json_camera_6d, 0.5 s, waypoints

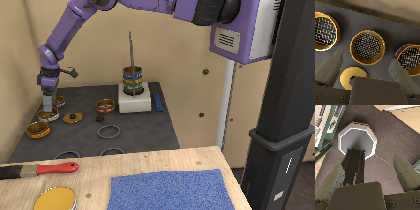R 313 -360 1068, 0 87 49, 66 -37 65, 94. L -436 -10 1008, -21 87 44, -17 -48 86, 88. Base. Camera 1339, -1 -87 -49
{"right": {"position": [0.313, -0.360, 1.068], "rotation": [-0.752, -0.320, 0.576, 0.659, -0.371, 0.654], "gripper": 0.094}, "left": {"position": [-0.436, -0.010, 1.008], "rotation": [-0.963, -0.101, -0.250, -0.174, -0.478, 0.861], "gripper": 0.088}, "base": [0.000, 0.000, 0.000]}

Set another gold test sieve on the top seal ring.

{"right": {"position": [0.313, -0.360, 1.068], "rotation": [-0.752, -0.320, 0.576, 0.659, -0.371, 0.654], "gripper": 0.094}, "left": {"position": [-0.450, 0.005, 1.009], "rotation": [-0.963, -0.144, -0.227, -0.131, -0.488, 0.863], "gripper": 0.088}, "base": [0.000, 0.000, -0.001]}
